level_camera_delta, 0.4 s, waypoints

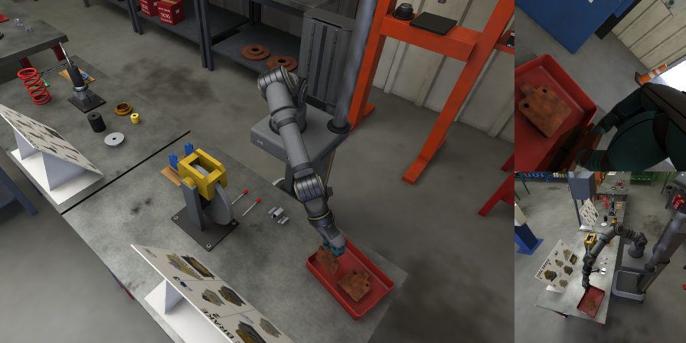R 209 831 454, 0 100 0, 63 0 -78, 8, tips 13 25 104, 13 53 105, 6 38 53. Base. Camera 987, 0 74 67, 100 0 0

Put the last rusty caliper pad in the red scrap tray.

R509556505500505500492t504530486i506470484m500500500
